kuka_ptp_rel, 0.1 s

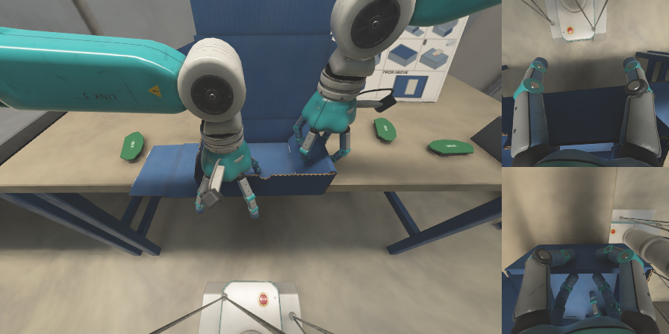R joints 75 38 -95 100 76 -67 -55, 406 -134 858, 1 -2 -100, -71 71 -2, 40, tips 0 -29 122, 29 0 122, 0 25 121, -24 0 121. L joints 54 20 -77 96 -123 85 -146, 342 40 813, -2 0 -100, -64 77 1, 126, tips 0 73 123, 73 0 123, 0 -72 124, -73 0 123. Torso joints 519. Base. Head 0 50. Camera 152 -1 1108, 64 0 -77, 0 -100 0

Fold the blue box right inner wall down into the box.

R: PTP_REL {A1 -0.24, A2 0.24, A3 -0.15, A4 0.09, A5 -0.24, A6 0.21, A7 -0.10}
R: GRIP(9.2)
R: SET_thumb({thumb_x 0.0, thumb_y 5.3, thumb_z -2.8})
R: SET_index({index_x -6.3, index_y 0.0, index_z -4.8})
R: SET_middle({middle_x 0.0, middle_y -7.1, middle_z -4.9})
R: SET_ring({ring_x 9.4, ring_y 0.0, ring_z -5.4})
L: GRIP(117.4)
